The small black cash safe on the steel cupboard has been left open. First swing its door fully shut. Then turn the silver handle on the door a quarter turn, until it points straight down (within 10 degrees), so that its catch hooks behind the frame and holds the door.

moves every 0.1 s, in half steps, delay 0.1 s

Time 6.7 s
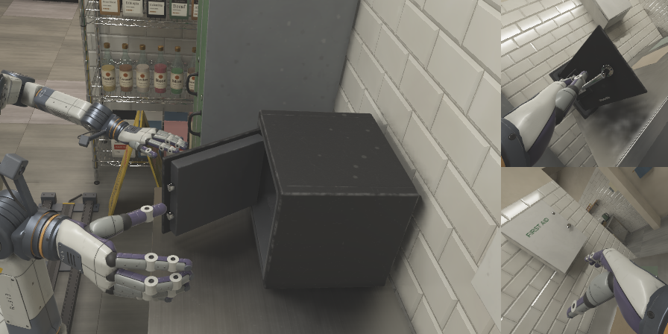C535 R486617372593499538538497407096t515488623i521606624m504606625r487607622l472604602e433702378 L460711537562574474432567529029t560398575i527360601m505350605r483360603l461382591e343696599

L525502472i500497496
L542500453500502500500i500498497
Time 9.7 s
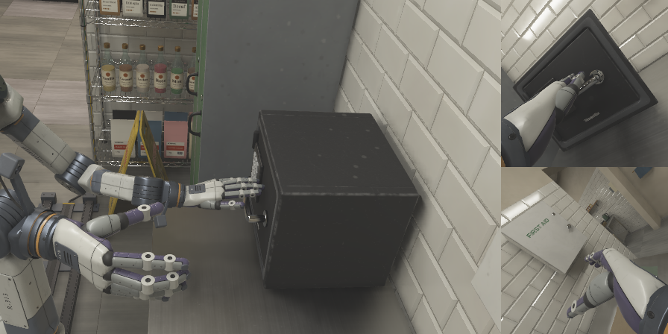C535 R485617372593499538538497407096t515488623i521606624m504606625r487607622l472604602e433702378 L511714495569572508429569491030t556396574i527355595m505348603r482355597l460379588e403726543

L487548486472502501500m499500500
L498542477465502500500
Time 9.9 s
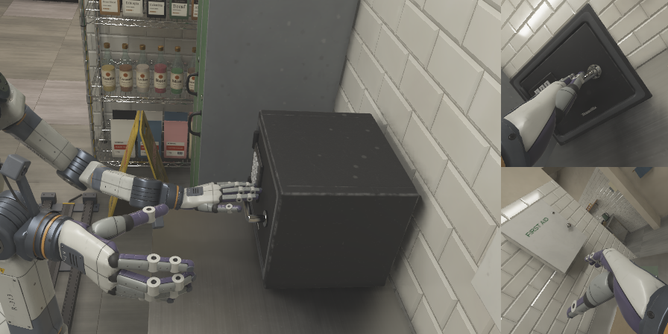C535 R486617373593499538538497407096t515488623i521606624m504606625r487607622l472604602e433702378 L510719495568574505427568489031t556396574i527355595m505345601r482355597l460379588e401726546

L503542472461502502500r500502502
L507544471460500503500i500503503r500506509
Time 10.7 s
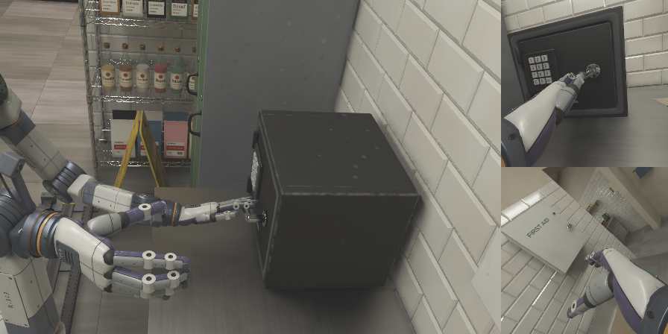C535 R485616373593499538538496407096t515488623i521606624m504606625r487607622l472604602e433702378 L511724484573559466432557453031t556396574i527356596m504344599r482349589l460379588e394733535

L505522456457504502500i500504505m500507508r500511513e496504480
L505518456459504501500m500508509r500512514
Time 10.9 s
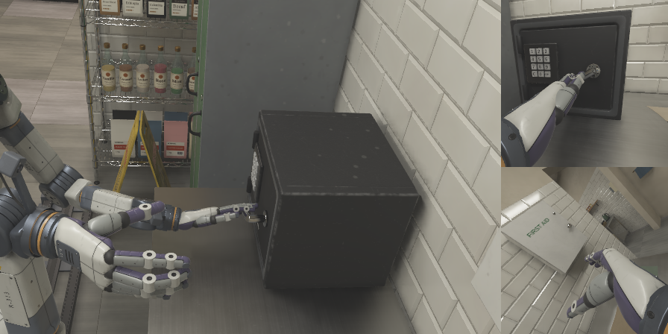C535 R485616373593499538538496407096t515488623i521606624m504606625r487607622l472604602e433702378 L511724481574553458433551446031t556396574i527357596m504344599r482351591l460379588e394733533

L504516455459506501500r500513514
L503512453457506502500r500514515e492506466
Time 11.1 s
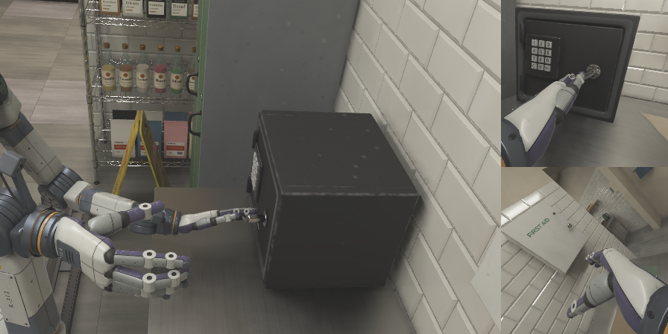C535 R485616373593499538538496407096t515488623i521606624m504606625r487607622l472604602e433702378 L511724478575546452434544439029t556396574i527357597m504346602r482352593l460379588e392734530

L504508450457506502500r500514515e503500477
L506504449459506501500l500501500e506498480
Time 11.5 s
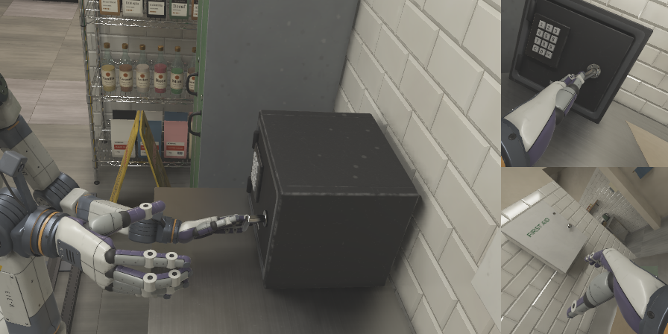C535 R485616373593499538538496407096t515488623i521606624m504606625r487607622l472604602e433702378 L512723472576529442435527429028t556396574i527358598m504348603r482354596l461380589e392734525

L504494441458508499500m500503503r501514514l499496495e509494476
L503488444462508497500i500502502e512492477
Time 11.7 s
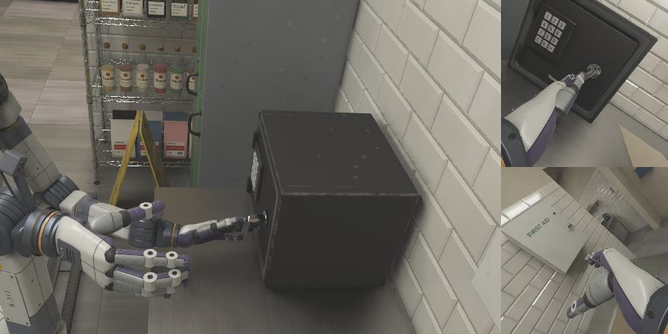C535 R485616374593499538538496407096t515488623i521606624m504606625r487607622l472604602e433702378 L512722469576520438435518426028t556396574i527358598m504348604r482355597l461382591e393734523

L502484446463508497500i500502502r501513513e514492483
L503484453470508496500i500501502m500502502e514492487
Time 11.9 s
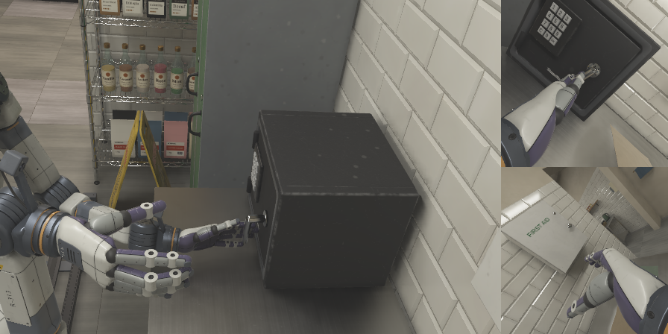C535 R485616374593499538538496407096t515488623i521606624m504606625r487607622l472604602e433702378 L513721467577513437436511424028t556396574i527358598m504348604r482355597l460380589e393734522

L501486458477508497500i500501502m500501501e513494490
L500490465486510498500r502513513l500498497
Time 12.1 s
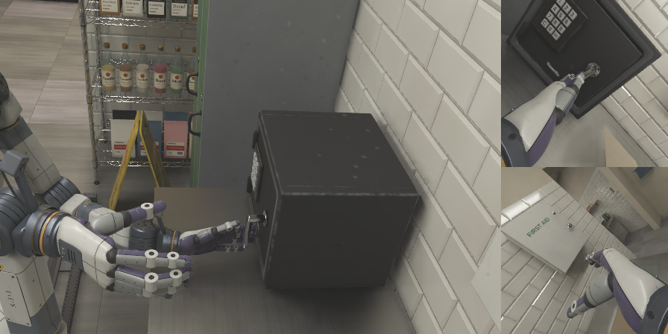C535 R485616374593499538538496407096t515488623i521606624m504606625r487607622l472604602e433702378 L513719464577504436436503423029t556396574i527357597m504349604r481355597l460379588e394733521

L500492470
Li500502503m501501501
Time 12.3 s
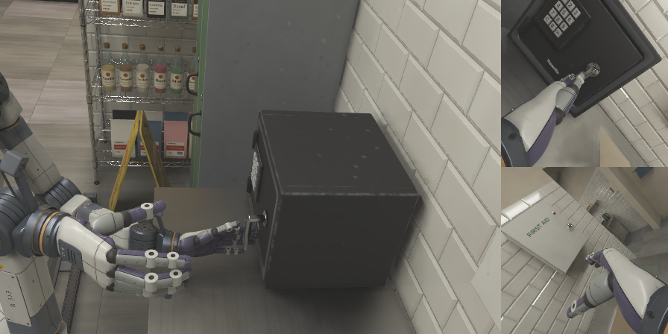C535 R485616373593499538538496407096t515488623i521606624m504606625r487607622l472604602e433702378 L513718464577501436436500423029t556396574i527356596m504348603r481355597l460379588e395733520

hold
Li500502502m501500500r503513513
L498494486i500503504e507496516
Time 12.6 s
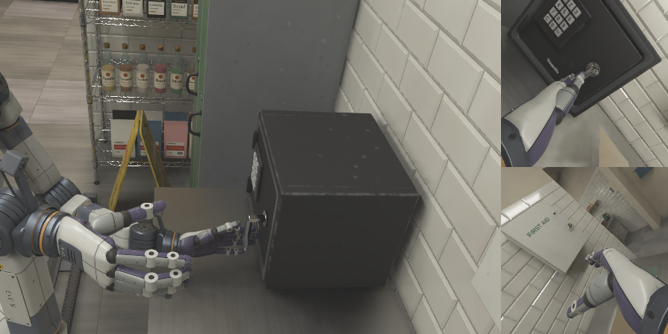C535 R485616373593499538538496407096t515488623i521606624m504606625r487607622l472604602e433702378 L513718464577501436436500423030t556396574i527355595m504348604r481355597l461379588e395733520

L493496510499508498500i500504505e503498540
L474496531506508499500i500504504m500499499r503512511e488506562
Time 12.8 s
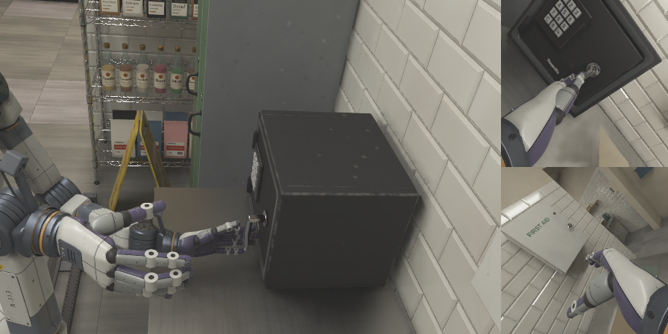C535 R486616373593499538538496407096t515488623i521606624m504606625r487607622l472604602e433702378 L513718465576501435435500424029t556396574i527356597m505348603r482357600l461379588e395733524

L447498548515506500500i500500499e465512579
L420500551522504501500i500498497m500499499r501503502e448514585
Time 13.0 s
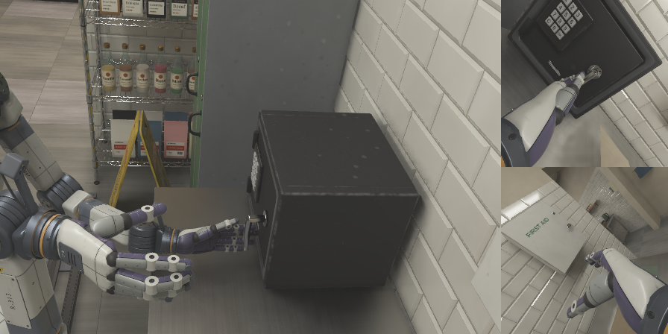C535 R486617372593499538538497407096t515488623i521606624m504606625r487607622l472604602e433702378 L510718468575503434434502425028t556396574i527359600m505348603r484366608l461379588e392734532

L404500541528502503500r499492492e443510578
L402500526530502504500r498489489e445508568
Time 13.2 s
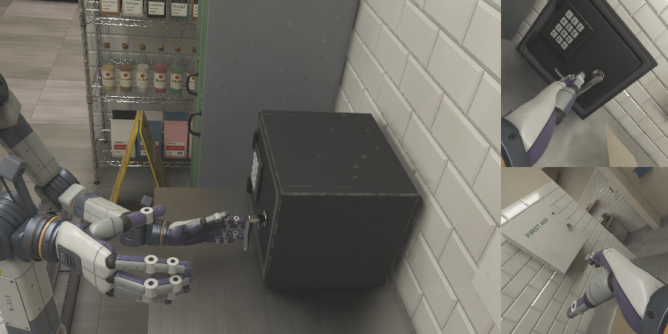C535 R485617372593499538538497407096t515488623i521606624m504606625r487607622l472604602e433702378 L501718473574509434433508426029t556396574i527357597m505347603r484367609l461379588e386736540

L411500516529502502500r498491491e452504554
L427498508524500500500r499495495e461502539
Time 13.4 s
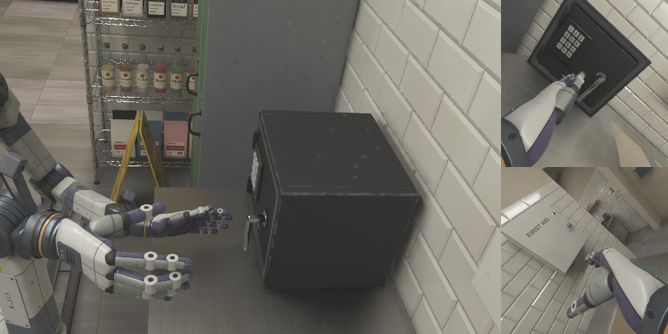C535 R485617373593499538538496407096t515488623i521606624m504606625r487607622l472604602e433702378 L490719476574518435433515428029t556396574i527357597m505347602r483359601l461379588e380736546

L443498505518500501500
L466498507511500500500r500498499
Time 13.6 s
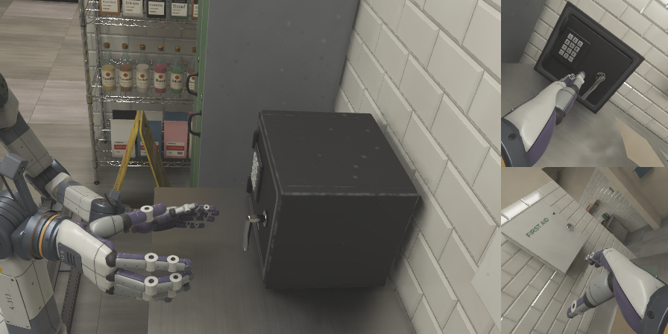C535 R486617372593499538538497407096t515488623i521606624m504606625r487607622l472604602e433702378 L483719477574523437433521429030t556396574i527357597m505347602r482356598l461379588e377736549

L486500502
hold
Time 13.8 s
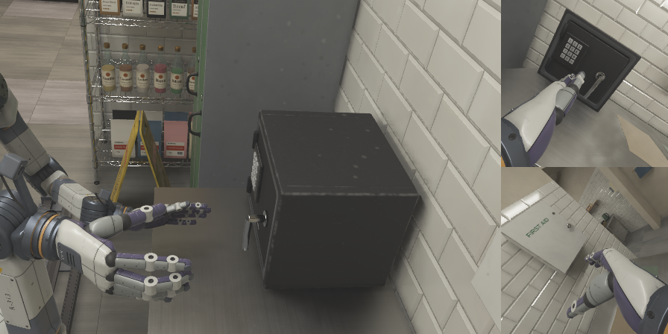C535 R485617373593499538538497407096t515488623i521606624m504606625r487607622l472604602e433702378 L480719478574525438433523430030t556396574i527357597m505347602r482355597l461379588e376736549

hold
hold
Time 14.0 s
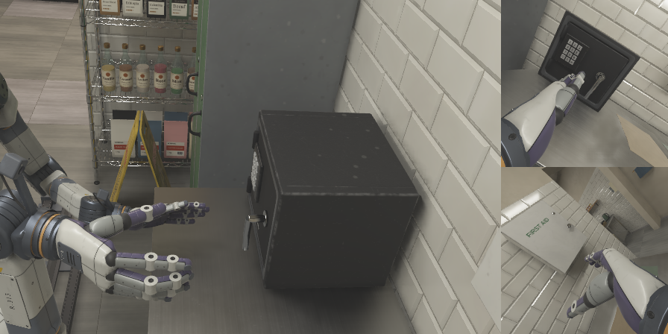C535 R486617373593499538538497407096t515488623i521606624m504606625r487607622l472604602e433702378 L480719477574525438433523430030t556396574i527357597m505347602r482355597l461379588e376736549

hold
hold
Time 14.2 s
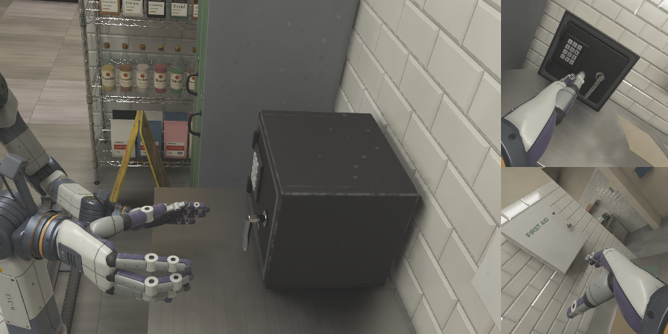C535 R486617372593499538538497407096t515488623i521606624m504606625r487607622l472604602e433702378 L480719477574525438433523430030t556396574i527357597m505347602r482355598l461379588e376736549

hold
hold
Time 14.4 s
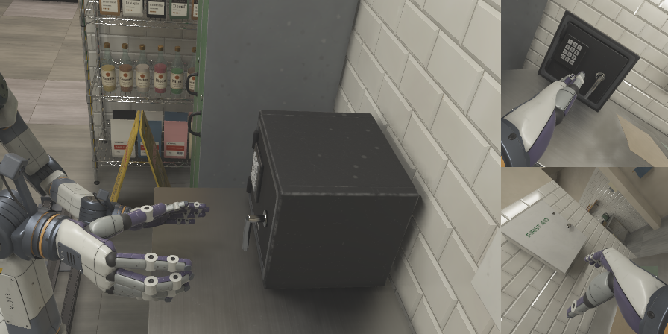C535 R486617373593499538538497407096t515488623i521606624m504606625r487607622l472604602e433702378 L480719477574525438433523430030t556396574i527357597m505347602r482355598l461379588e376736549

hold
hold
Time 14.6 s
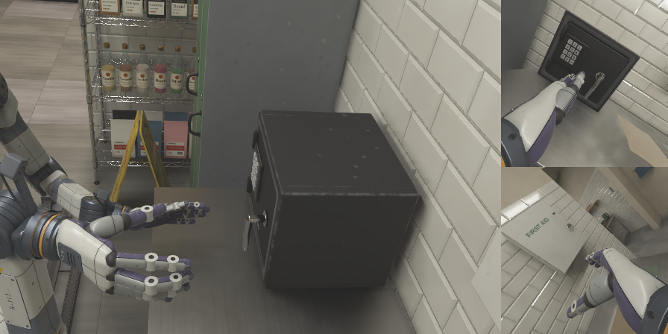C535 R486617372593499538538497407096t515488623i521606624m504606625r487607622l472604602e433702378 L480719477574525438433523430030t556396574i527357597m505347602r482355598l461379588e376736549

hold
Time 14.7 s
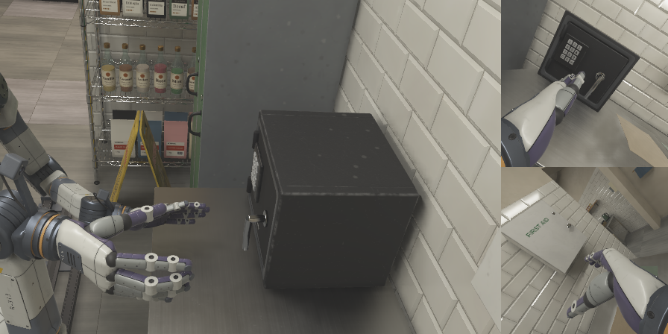C535 R486617372593499538538497407096t515488623i521606624m504606625r487607622l472604602e433702378 L480719477574525438433523430030t556396574i527357597m505347602r482355598l461379588e376736549

hold
hold
hold
hold
hold
hold
hold
Ll500501500
hold
hold
Ll499496495
hold
hold
hold
hold
hold
hold
hold
hold
hold
hold
hold
hold
hold
hold
hold
hold
hold
hold
hold
hold
hold
hold
hold
Ll500501500
hold
hold
Ll499496495
hold
hold
hold
hold
hold
hold
hold
hold
hold
hold
hold
hold
hold
hold
hold
hold
hold
hold
hold
hold
hold
hold
hold
hold
Ll500501500
hold
hold
Ll499496495
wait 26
Ll500501500
hold
hold
Ll499496495
hold
hold
hold
hold
hold
hold
hold
hold
hold
hold
hold
hold
hold
hold
hold
hold
hold
hold
hold
hold
hold
hold
hold
hold
Ll500501500
hold
hold
Ll499496495
hold
hold
hold
hold
hold
hold
hold
hold
hold
Ll500498497
done
